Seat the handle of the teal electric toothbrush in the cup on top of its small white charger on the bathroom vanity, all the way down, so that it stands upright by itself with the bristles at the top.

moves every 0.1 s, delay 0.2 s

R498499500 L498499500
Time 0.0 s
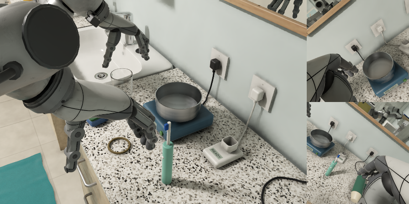C537 R482585332501600502587499549104t509490633i525612635m507613635r489613631e424528240 L480605437499600500413499451104t509510633i525388635m507387635r489387631e398557492

hold
Lr499511501
L499499501r499545493
Li501500500r500563468
Lr501552444
Lr502522451
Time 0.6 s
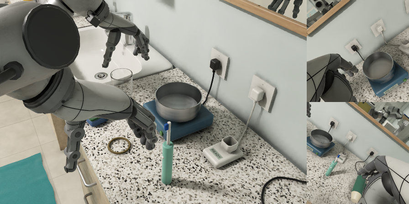C537 R482585332501600502587499549104t509490633i525612635m507613635r489613631e424528240 L480605437499600500413499451104t509510633i525388635m507387635r487420629e398557492

hold
Lr500499492
Lt500498501i500501500r500500498
L500501496497500498500t501495501i500504501m500504500
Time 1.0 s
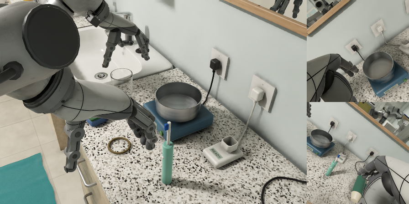C537 R482585332501600502587499549104t509490633i525612635m507613635r489613631e424528240 L480605437499600500413499451104t509510633i526388635m507387635r489457573e397557492

L502503490494499496500t500493502i500503501m500503500
L504505484490499494500t500481503i499508502m500509501r500500497
L506507478486499491500t500501500i500502500m500502500r501500500
L508509475484499490500t499501500i500502500m500504500
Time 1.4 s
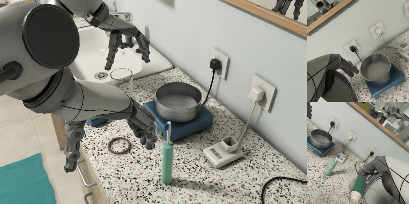C537 R482585332501600502587499549104t509490633i525612635m507613635r489613631e424528240 L481606434503600494413499450097t510504635i526391636m506391635r489457571e398559492

L508510474483499490500t499487501i500508501m500509500r500500499
L509511474483499490500t499502499i500498500m500499500r499500500
L508511473483499489500t499495500i500503500m500502500r499500499
L508512474483498489500t498512497i500494498m500493499r500500501e502538497
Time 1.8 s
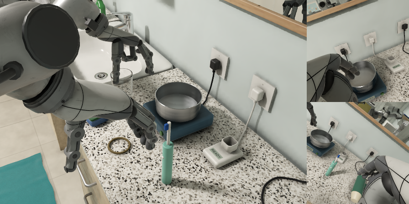C537 R482585332501600502587499549104t509490633i525612635m507613635r489613631e424528240 L486609423516595472414500449078t511493637i525399637m506399636r489456570e399569493

L509512473483498489500e502540495
L509512473483499489500
L509513473483499489500r500500501
L509514474483498489500
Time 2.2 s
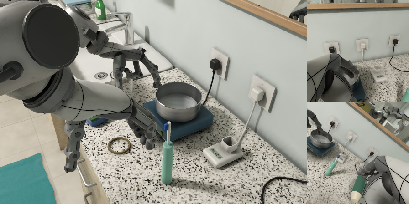C537 R482585332501600502587499549104t509490633i525612635m507613635r489613631e424528240 L491614410530582452415500447095t510504634i525393635m506393635r489457571e400584492

L509515474483498490500
L509517475483499490500
L509519476483499489500e493556476
L507518481485498490500
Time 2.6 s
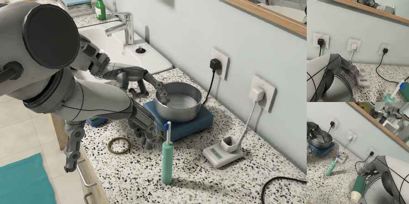C537 R482585332501600502587499549104t509490633i525612635m507613635r489613631e424528240 L497620396542561433416499446097t509505634i525392635m506392635r489457572e399611484

L505515486489499493500
L502509492493499495500
hold
hold
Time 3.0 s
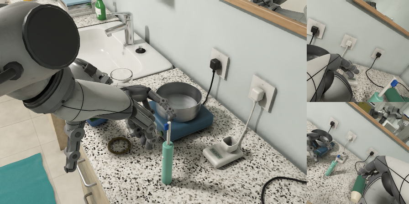C537 R482585332501600502587499549104t509490633i525612635m507613635r489613631e424528240 L500625390548546426416499445097t509505634i525392635m506392635r489457572e397625478

L499499501
hold
hold
hold
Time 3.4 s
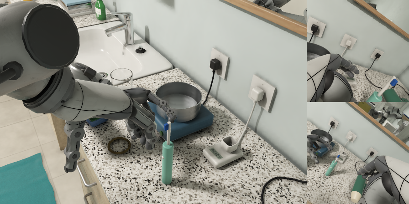C537 R482585332501600502587499549104t509490633i525612635m507613635r489613631e424528240 L500625390550544425417499444097t509505634i525392635m506392635r489457572e396628476

L498498501
hold
L498498501
hold
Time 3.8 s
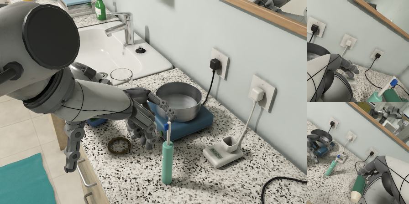C537 R482585332501600502587499549104t509490633i525612635m507613635r489613631e424528240 L500625390550544425417499444097t509505634i525392635m506392635r489457572e396628476

hold
L504504492t500499500i500503500m500503500
L510509484t501495500i500506500m500507500
L515513477t501492500i500509500m500509500e513508476
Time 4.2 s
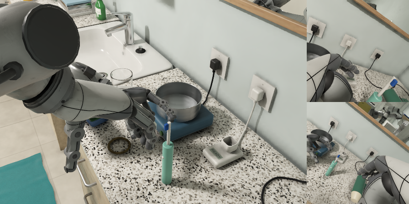C537 R482585332501600502587499549104t509490633i525612635m507613635r489613631e424528240 L500626389550544425417499444096t510505634i525393635m506393635r489457572e396629475

L516515476t502490500i500510500m500510500e514507475
L514513479t502490500i500510500m500510500e512506477
L509509485t502490500i500510500m500511500
L504504492t502490500i500510500m500511500
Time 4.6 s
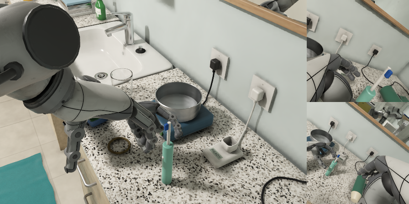C537 R482585332501600502587499549104t509490633i525612635m507613635r489613631e424528240 L506631380549544425417499445075t511495634i525404635m506404635r489457572e400631467

Lt502490500i500511500m500511500
Lt502490500i500511500m500511500
Lt502491500i500511500m500511500
Lt501491500i500510500m500510500
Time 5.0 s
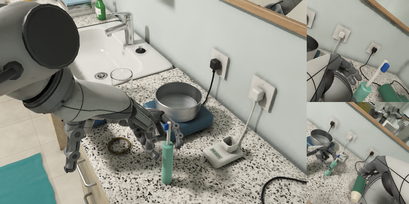C537 R482585332501600502587499549104t509490633i525612635m507613635r489613631e424528240 L509633377550544425417499444048t513482634i525418635m506418635r489457572e402633462

Lt501491500i500510500m500510500
Lt502491500i500505500m500504500
Lt501491500i500505500m500504500
Lt500495499i500504499m500503499
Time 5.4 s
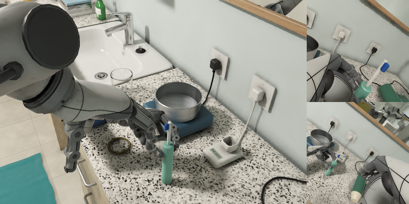C537 R482585332501600502587499549104t509490633i525612635m507613635r489613631e424528240 L509633377550544425417499444024t515471634i525431636m506431635r489457572e402633462

Lt501481494i498513496m500511496r500500497
Lt503467486i497519493m499516492
Lt504463483i497520492m499517491r500500497
Lt504461482i497523491m499519491r500500497
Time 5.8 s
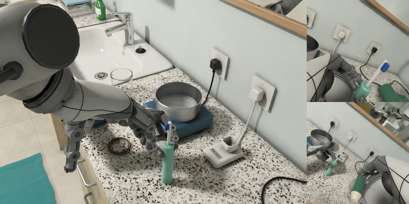C537 R482585332501600502587499549104t509490633i525612635m507613635r489613631e424528240 L509633377550544425417499444020t515469634i525432636m507433635r489456570e402633462

Lt504462483r500500497
Lt504462483r500500497
Lt504462483i495522492m500518492r500499497
L498497501t504465485i495519493m501515493r500499497
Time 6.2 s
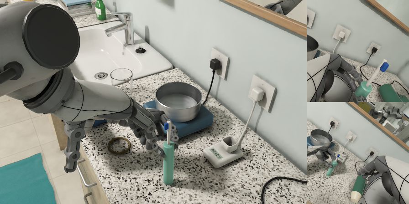C537 R482585332501600502587499549104t509490633i525612635m507613635r489613631e424528240 L509633377550544425417499444019t515469634i527433635m505434634r489456566e402633462

L498491501t503467487m501514494r500499497
L498482501t503470488i498518493m501513494r500499497
L500472502t502471489e510482506
L505466505t502473490i498517494m499512495r500499499e514475507
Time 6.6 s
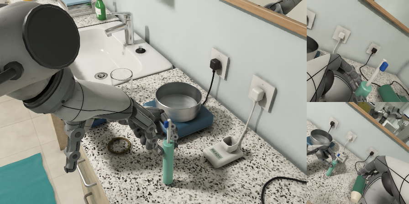C537 R482585332501600502587499549104t509490633i525612635m507613635r489613631e424528240 L508631377550544425417499444019t515468634i525432636m507434635r489455562e403632463

L517465510t502473490i497515494r500499499e517469506
L528469515t502474491i496515495m499511495
L537479521501500501500t502474491
L542491526t502472490i497516494m500512495
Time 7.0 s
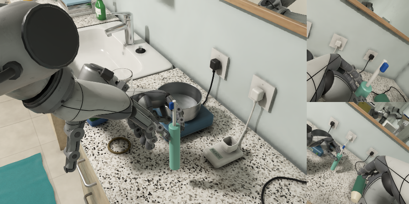C537 R482585332501600502587499549104t509490633i525612635m507613635r489613631e424528240 L513618380550544425417499444019t515469634i527433636m506434635r489454560e408623465

L545497528t502472490i498517494e514478494
L545499527t502471489e515478491
L544498527t502471489i497517494m499513494e517476488
L541499526501500500500t502471489
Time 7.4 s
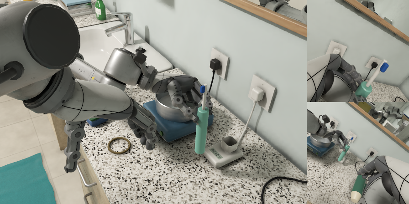C537 R482585332501600501587499549104t509490633i525612635m507613635r489613631e424528240 L534615391549545425417499445019t515469634i527433636m507434635r489454560e415610464

L536499523t502471490
L529500519t502471490m500512495
L520504513t502471490
L512507509t502471490
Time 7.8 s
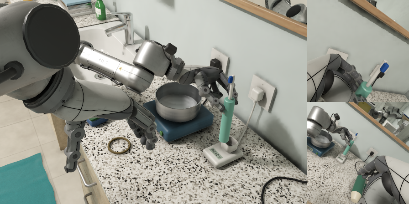C537 R482585332501600501587499549104t509490633i525612635m507613635r489613631e424528240 L549615399548546425416499446019t515469634i527433636m506435635r489454560e420602460

L505506504t502472490i497516494
Lt502473490m499511495
L498499501500499500500t502474491i496515495
Lt502474491
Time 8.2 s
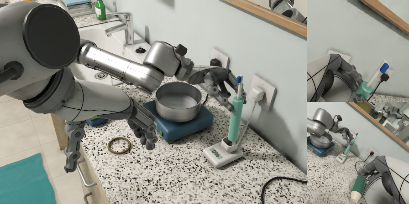C537 R482585332501600502587499549104t509490633i525612635m507613635r489613631e424528240 L554618403548546426416499445019t515469634i527433636m508434635r489454560e423600455

Lt502474491
Lt502474491
L498499500t502474491
Lt502474491
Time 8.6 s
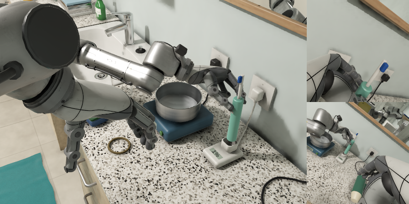C537 R482585332501600502587499549104t509490633i525612635m507613635r489613631e424528240 L554618403549546426417499445019t515469634i525433636m507435635r489454560e423600455

L497499500t502474491i498516494
Lt502474491
L498499500t502474490
Lt502473490
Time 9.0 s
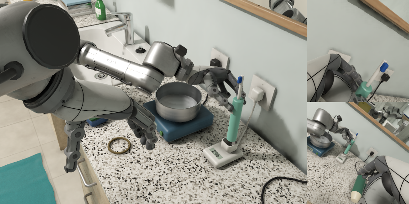C537 R482585332501600502587499549104t509490633i525612635m507613635r489613631e424528240 L554618403549546426417499445019t515469634i525433636m507435635r489454560e423600455

Lt503473490
L499499500501500501500t503471490i497517494m499512495
L500500501502500502500t503471489m499512494
L500501502502500502500t503471489
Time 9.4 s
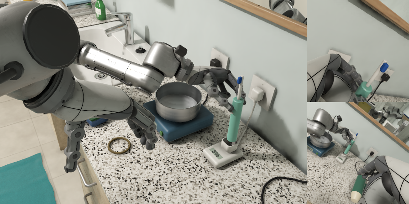C537 R482585332501600502587499549104t509490633i525612635m507613635r489613631e424528240 L554618402549546426417499445019t515469634i526433636m507435635r489454560e423600455

L499501501t503471489
L499501501t503471489m499512495
L498502500t503471489
L498503500t503471489
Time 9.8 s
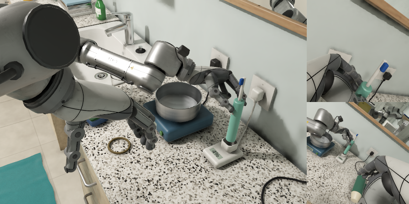C537 R482585332501600502587499549104t509490633i525612635m507613635r489613631e424528240 L554619403547549427417498445019t515469634i525433636m507435635r489454560e424598454

L497505500t503471489
L498506500t503471490
L498507500t503472490
L498507500t502472490i498517494
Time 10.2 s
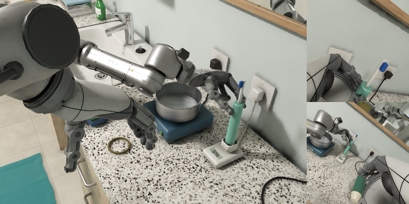C537 R482585332501600502587499549104t509490633i525612635m507613635r489613631e424528240 L554622403547549427417498445019t515469634i525433636m507435635r489454560e424600453

L498507501t502472490i498516494
L498507501t502473490m499511495
L498507501t502473490
L498505500t502473490
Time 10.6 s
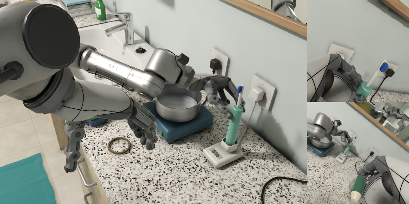C537 R482585332501600502587499549104t509490633i525612635m507613635r489613631e424528240 L554625403547549427417498445019t515469634i525433636m507435635r489454560e424602453

Lt502473490
Lt502472490
Lt502472490
L499501500500500501500t502472490
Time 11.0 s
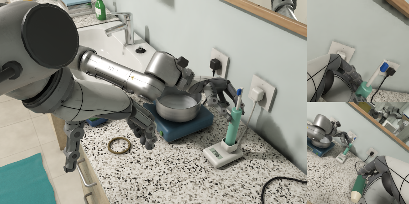C537 R482585332501600502587499549104t509490633i525612635m507613635r489613631e424528240 L554627403548549427417498445019t515469634i525433636m506435635r489454560e423603452

Lt502472490
Lt502472490
Lt502472490
Lt501485496i499508498m500506498
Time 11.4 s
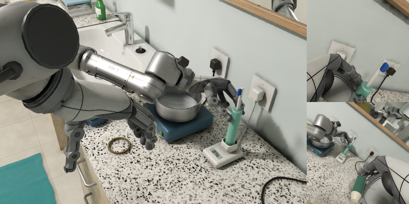C537 R482585332501600502587499549104t509490633i525612635m507613635r489613631e424528240 L554627403547549427417498445019t515469634i525433636m506435635r489454560e424603452

Lt500499500i500501500m500501500
Lt500501500i500499500m500499500
hold
Lt500500499i500499500m500499500
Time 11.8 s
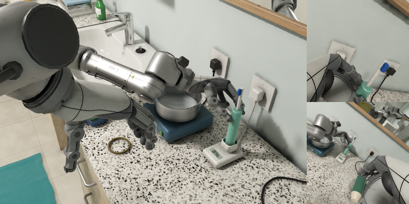C537 R482585332501600502587499549104t509490633i525612635m507613635r489613631e424528240 L554627403547549427417498445022t515471634i526432636m506434635r489454560e424603452

Li500499500m500498500
Lt499504500i499495500m500494500r500500501
Lt499507500i500492499m500491500r500502505
Lt499509500i500490499m500489500r500503507
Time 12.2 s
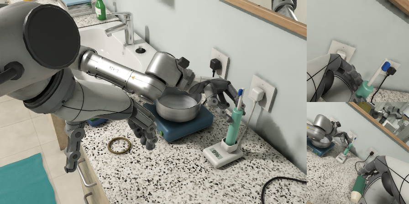C537 R482585332501600502587499549104t509490633i525612635m507613635r489613631e424528240 L554627403547549427417497445024t515471634i526430636m506432635r489454560e424603452

Lt499509500i500490500m500489500r500502507
Lt499508500i500490500m500489500r500501506
Lt499505500r500500504
hold
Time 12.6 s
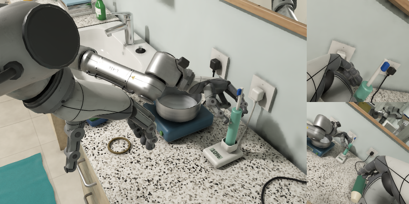C537 R482585332501600502587499549104t509490633i525612635m507613635r489613631e424528240 L554627403547549427417497445047t513482634i525418635m506418635r489457568e424603452

hold
L495496504e500496504
L492491510e496493513
L487485518e494492522
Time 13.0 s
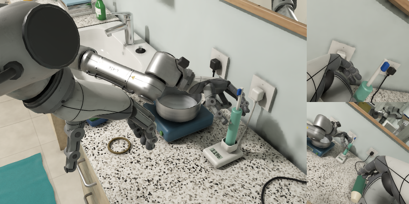C537 R482585332501600502587499549104t509490633i525612635m507613635r489613631e424528240 L554627403547549427417497445056t513485634i526413635m506413635r489457571e424603452

L483480523e490490529
L480477527r500500501e487488533
L479476529e485484534
L480477527
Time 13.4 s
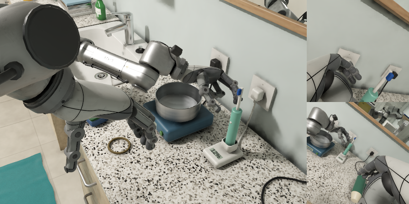C537 R482585332501600502587499549104t509490633i525612635m507613635r489613631e424528240 L549621410548549427417498444056t513485634i526413635m506413635r489457571e420600461

L483480522
L488487514
L494494506
hold
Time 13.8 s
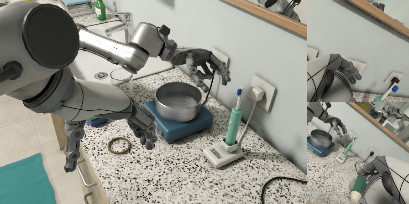C537 R482585332501600502587499549104t509490633i525612635m507613635r489613631e424528240 L542613421548549427417498444056t513486634i526413635m506413635r489457572e414595474

L499499500
hold
hold
L498499501
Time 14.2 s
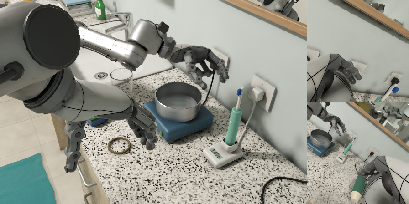C537 R482585332501600502587499549104t509490633i525612635m507613635r489613631e424528240 L542612421547549427417497445056t513486634i526413635m506413635r489457572e413594476

L498499501
hold
L498498501
hold
